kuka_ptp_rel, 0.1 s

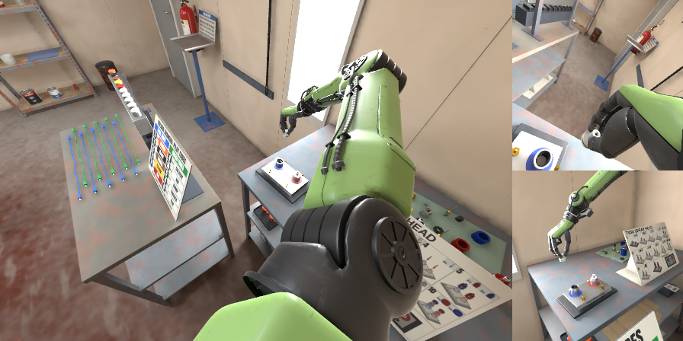R joints -57 104 58 21 120, 414 -688 1056, 0 1 -100, 95 -32 -1, 5, tips 15 36 124, 24 57 125, 6 55 125, -10 43 56. Torso joints 856. Base. Head -52 50. Camera 97 -62 1607, 40 -51 -77, -79 -61 0

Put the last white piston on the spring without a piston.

PTP_REL {A1 0.25, A2 -0.65, A3 1.84, A4 -0.80, A5 -1.44}
GRIP(0.0)
